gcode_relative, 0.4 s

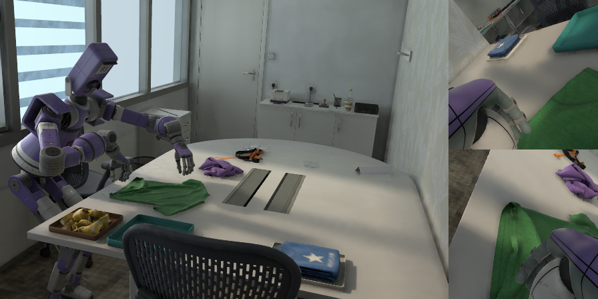R 355 -73 81, -6 -16 -99, 37 91 -17, 27, tips 15 26 125, 21 68 126, 4 67 125, -12 68 121. L 635 42 124, 8 -5 -100, -82 57 -9, 26, tips 15 -26 124, 21 -67 125, 4 -68 125, -12 -68 122. Base. Camera 1395 -1851 782, -27 93 -26, 95 30 6

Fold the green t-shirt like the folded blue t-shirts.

T1 G91 G1 X0.0 Y0.0 Z0.0 A0.0 B0.0 C0.0 S26.5
M100 (base) 2.2 -9.5 0.1
